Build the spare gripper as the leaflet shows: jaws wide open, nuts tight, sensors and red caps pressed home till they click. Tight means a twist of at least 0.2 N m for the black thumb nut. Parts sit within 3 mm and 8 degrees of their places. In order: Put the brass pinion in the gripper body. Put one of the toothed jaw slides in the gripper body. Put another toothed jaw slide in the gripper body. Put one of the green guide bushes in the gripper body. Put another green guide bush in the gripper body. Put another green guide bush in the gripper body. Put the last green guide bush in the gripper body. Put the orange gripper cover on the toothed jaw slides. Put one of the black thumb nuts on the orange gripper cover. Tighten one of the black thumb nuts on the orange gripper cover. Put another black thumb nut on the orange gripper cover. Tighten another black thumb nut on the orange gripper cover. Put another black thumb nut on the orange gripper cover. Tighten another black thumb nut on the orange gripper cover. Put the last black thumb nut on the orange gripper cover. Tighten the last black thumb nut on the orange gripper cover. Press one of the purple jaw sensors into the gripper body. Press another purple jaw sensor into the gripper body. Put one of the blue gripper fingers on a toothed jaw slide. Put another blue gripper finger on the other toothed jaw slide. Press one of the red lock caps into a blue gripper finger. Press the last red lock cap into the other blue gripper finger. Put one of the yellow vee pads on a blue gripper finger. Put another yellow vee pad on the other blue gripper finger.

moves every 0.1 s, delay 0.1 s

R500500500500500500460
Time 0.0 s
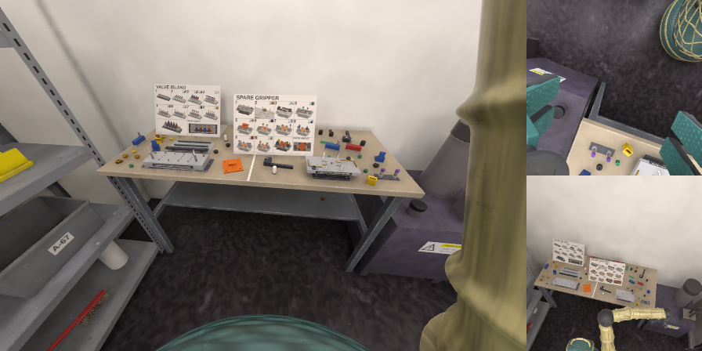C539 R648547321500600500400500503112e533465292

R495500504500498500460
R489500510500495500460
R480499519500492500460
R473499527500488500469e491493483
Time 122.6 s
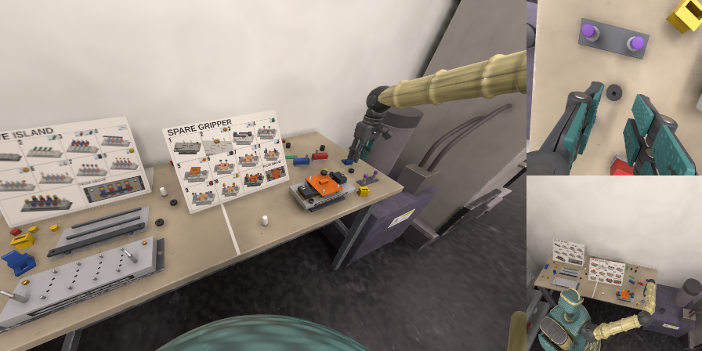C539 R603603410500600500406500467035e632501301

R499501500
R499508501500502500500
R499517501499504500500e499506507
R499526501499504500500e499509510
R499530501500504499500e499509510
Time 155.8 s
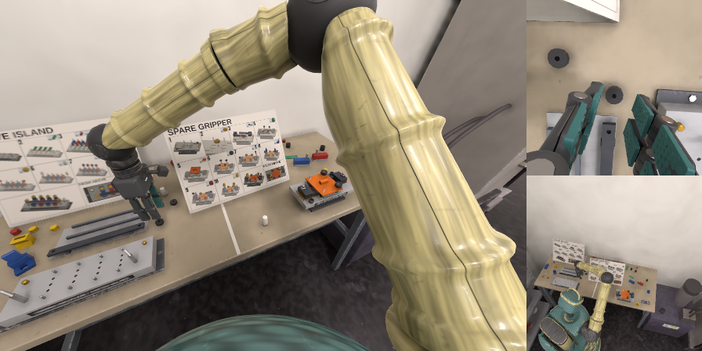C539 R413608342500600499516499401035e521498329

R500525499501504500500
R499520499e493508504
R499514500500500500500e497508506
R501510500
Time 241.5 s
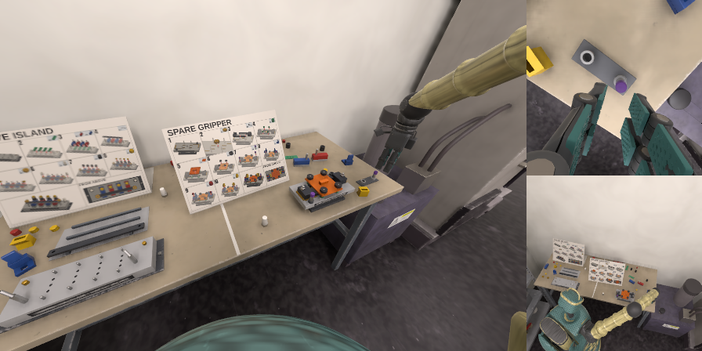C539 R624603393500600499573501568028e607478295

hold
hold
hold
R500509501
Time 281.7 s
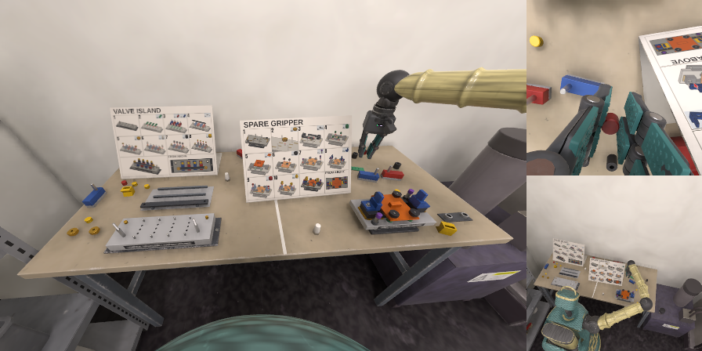C539 R599589394500600501408500539018e654517287

R481489452498530500500e509491471
R482490452498529501500
R482490452499529501500
R481490452499530501500e507494471
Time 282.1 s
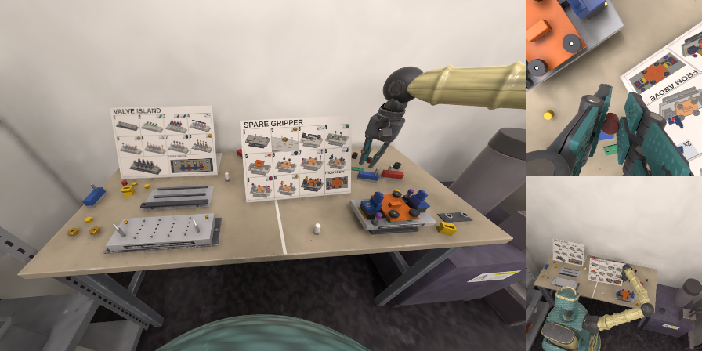C539 R591584373500600501434500575018e657513273

R481491452499530500500e514510478
R482496453499529500500e520526486
R485507461499524501500e520533494
R488517470498519501500e515527498
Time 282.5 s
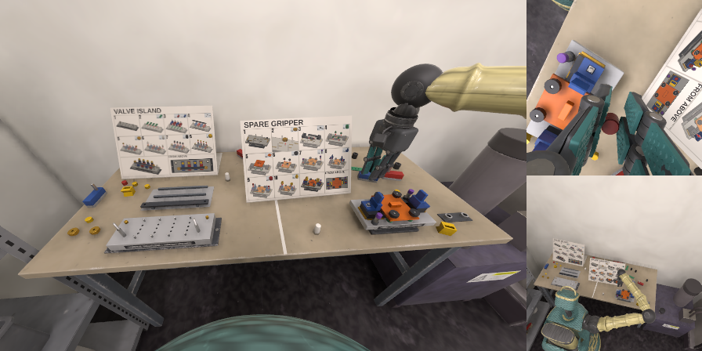C539 R583581352501600502473499596018e663517263

R492525480498513501500e508517499
R495528489499507500500e505510501
R497526495500503500500
R499522498
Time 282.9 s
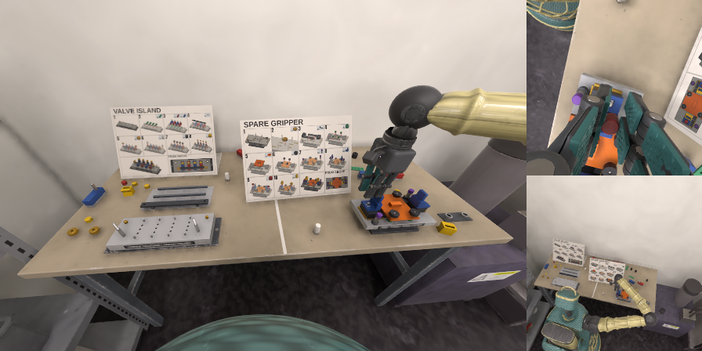C539 R579590342500600500493500600018e668525262

R500513499
hold
R499501500
hold
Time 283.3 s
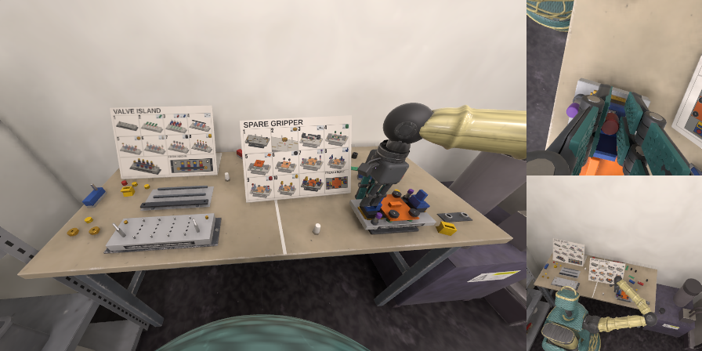C539 R579597342500600500494500600018e668527263

hold
R500499500500501500500
hold
hold
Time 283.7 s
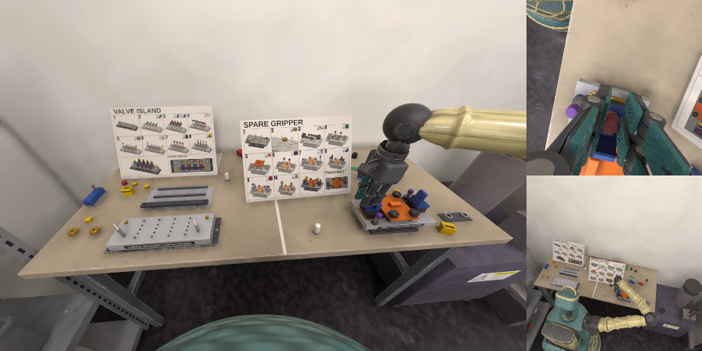C539 R579597342500600500494500600018e668526263

hold
R500503500
R500506500
R500506500
R500505500
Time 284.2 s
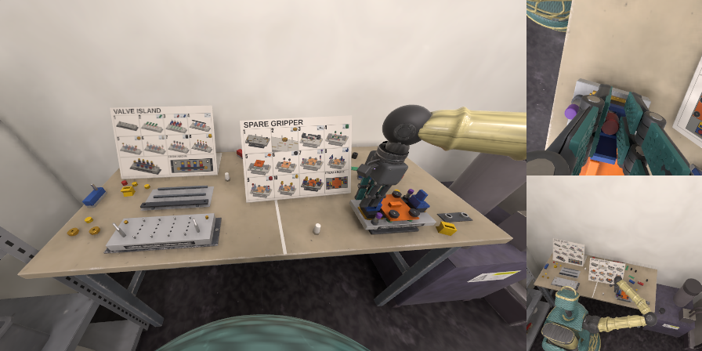C539 R579598342500600500495500600018e668527263

R499505499
R499505499
hold
hold
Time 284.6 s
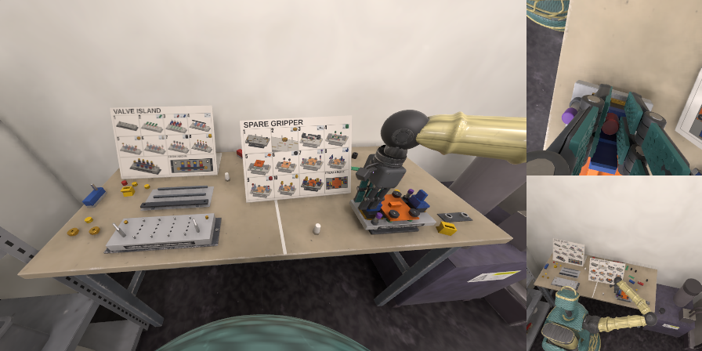C539 R579601342500600500495500600018e669527264

hold
R500504500
R500507500
R500510500e502507503
R500511500
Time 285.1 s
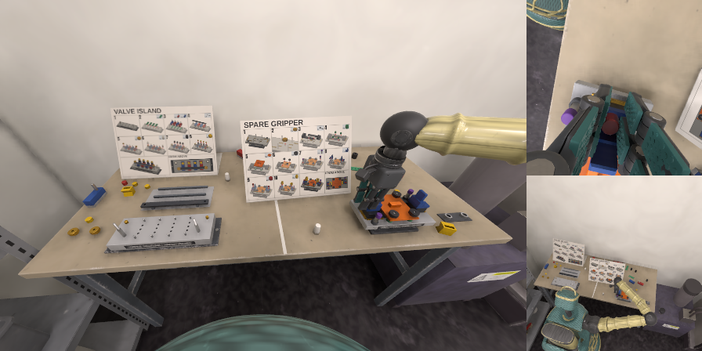C539 R579601342501600501495499600018e669527264

R500511500
hold
hold
R500505500
R500501500
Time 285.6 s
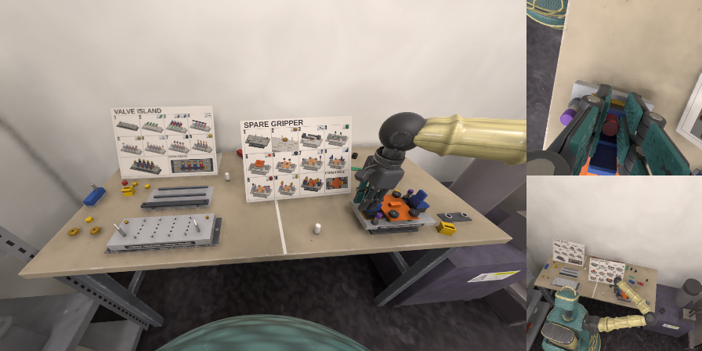C539 R579602342501600500495500600018e669528265

R500498500
R499496500
R499496500
hold
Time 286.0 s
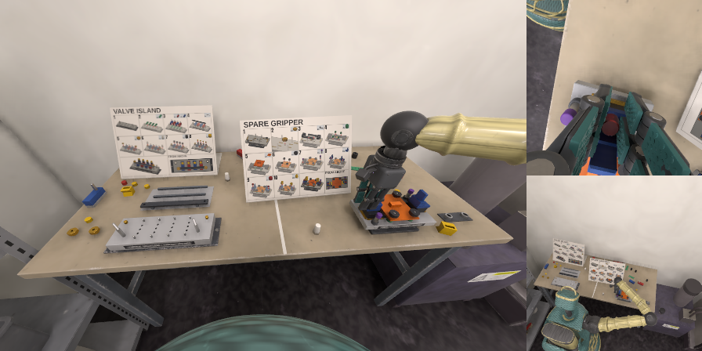C539 R579601342500600500495500600018e669528264

hold
R499497500500500500510
R499497500500500500507
hold
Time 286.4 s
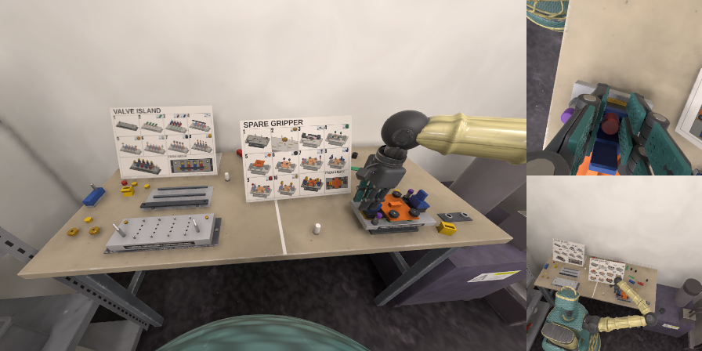C539 R579600342499600500495500600028e669528264

hold
hold
hold
hold
R497491500500499499500
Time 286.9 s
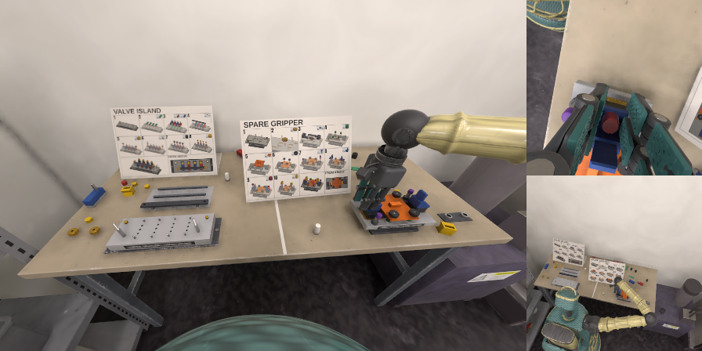C539 R579600342500600500495500600025e669528264

R491483502500498500506
R475487506500495500500e483478518
R459497510500492500500e473471533
R451503514500490500500e466469541
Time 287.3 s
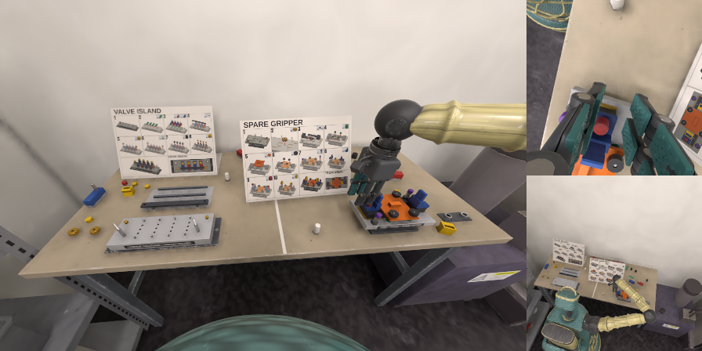C539 R571596344500600500489500599031e665522267

R450504514500490500500e464472542
R453505512500490501500e465478540
R457506510500491501500e468484535
R467504508500493501500e476490526
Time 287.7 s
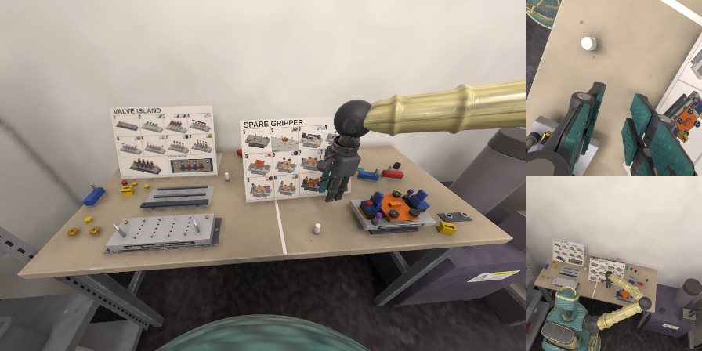C539 R551598350501600500474500597031e650509286

R479502506500496501500e485495516
R490501502
hold
hold
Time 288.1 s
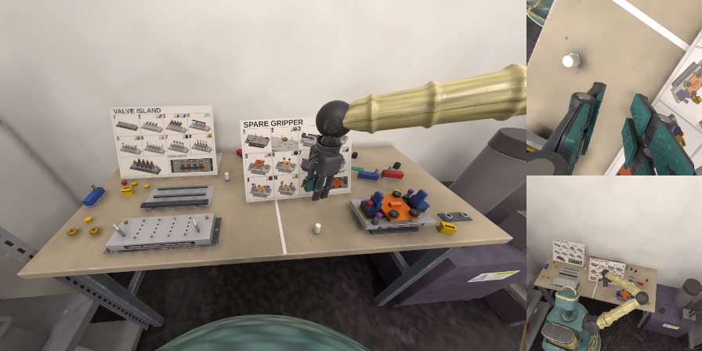C539 R543598352500600500470500595031e641506294

hold
B500500504
B500500515
R499500501500499500500 B500500530
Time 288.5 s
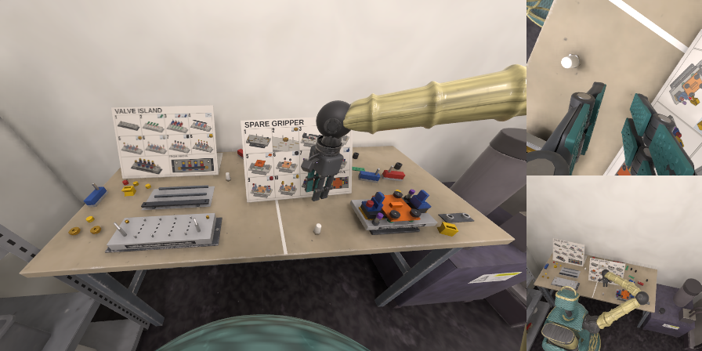C539 R543598352500600500470500595031e642506293

B500500545
R498500501 B500500556
B500500564
B500500568
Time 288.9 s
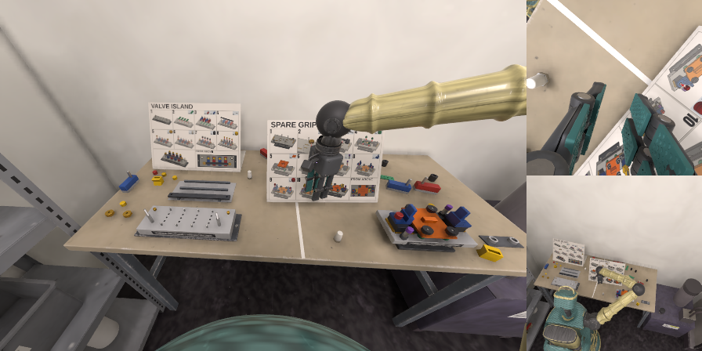C539 R543598352500600500469500595031e643506290

R499500500 B500500568
B500500563
B500500554
B500500542
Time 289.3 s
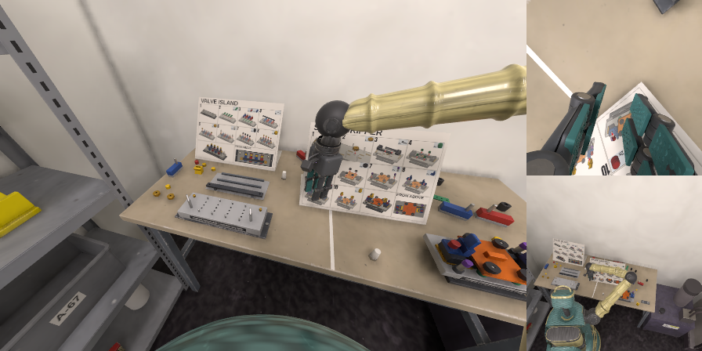C539 R543598352500600500469500595031e643506291

B500500527
R501499499 B500500512
R502499499
R501500499
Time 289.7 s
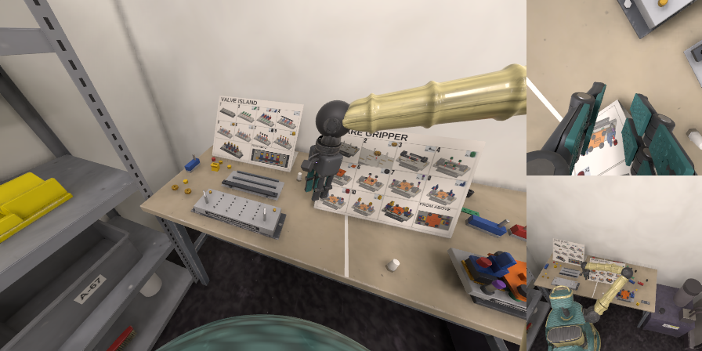C539 R543598352500600500469500595031e642506294

hold
R499500500
hold
hold
